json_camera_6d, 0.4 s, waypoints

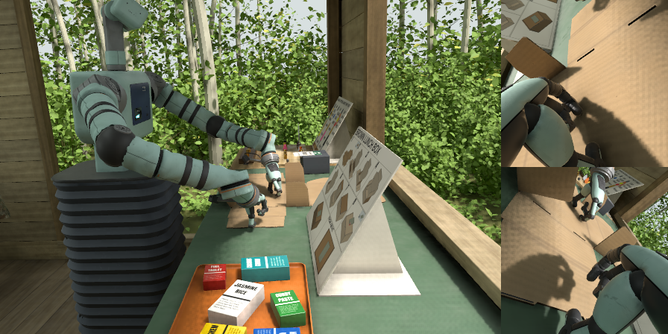R 25 153 1142, 17 88 44, 46 -46 76, 25, tips 14 13 90, 13 66 91, 5 36 62. L 83 102 1405, 6 97 24, -35 -21 91, 23, tips 11 -14 90, 14 -63 90, 5 -36 61. Base. Camera 434, -6 -97 -24
{"right": {"position": [0.025, 0.153, 1.142], "rotation": [-0.873, -0.074, 0.483, 0.459, -0.463, 0.758], "gripper": 0.025, "thumb": [0.014, 0.013, 0.090], "index": [0.013, 0.066, 0.091], "middle": [0.005, 0.036, 0.062]}, "left": {"position": [0.083, 0.102, 1.405], "rotation": [-0.934, 0.137, -0.331, -0.354, -0.208, 0.912], "gripper": 0.023, "thumb": [0.011, -0.014, 0.090], "index": [0.014, -0.063, 0.090], "middle": [0.005, -0.036, 0.061]}, "base": [0.000, 0.000, 0.000]}

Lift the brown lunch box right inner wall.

{"right": {"position": [0.028, 0.165, 1.150], "rotation": [-0.872, -0.074, 0.484, 0.460, -0.461, 0.759], "gripper": 0.025, "thumb": [0.013, 0.013, 0.090], "index": [0.013, 0.066, 0.091], "middle": [0.005, 0.036, 0.063]}, "left": {"position": [0.082, 0.116, 1.410], "rotation": [-0.934, 0.132, -0.331, -0.353, -0.206, 0.913], "gripper": 0.026, "thumb": [0.013, -0.013, 0.090], "index": [0.013, -0.065, 0.091], "middle": [0.005, -0.036, 0.060]}, "base": [0.000, 0.000, 0.000]}
